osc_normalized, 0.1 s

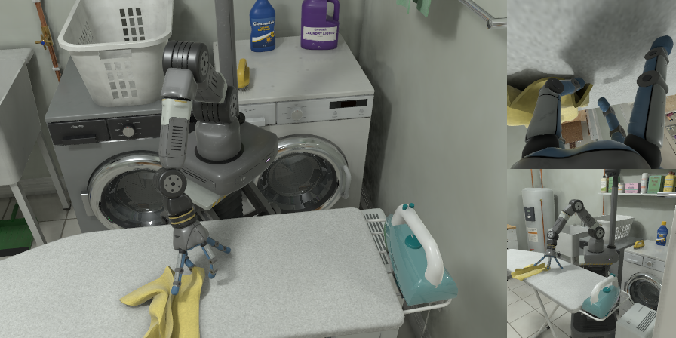R 286 -354 908, 46 -12 -88, 88 12 45, 32, tips 0 -23 123, 93 0 112, 0 23 123, -92 0 112. Camera 891 -880 1816, -51 61 -61, 78 63 -3

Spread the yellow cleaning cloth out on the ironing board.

[0.000, 0.000, 0.000, 0.000, 0.000, 0.000, 0.49, 0.000, 0.007, 0.000, 0.000, 0.000, 0.000, 0.000, 0.000, 0.000, 0.000, 0.000, 0.000]
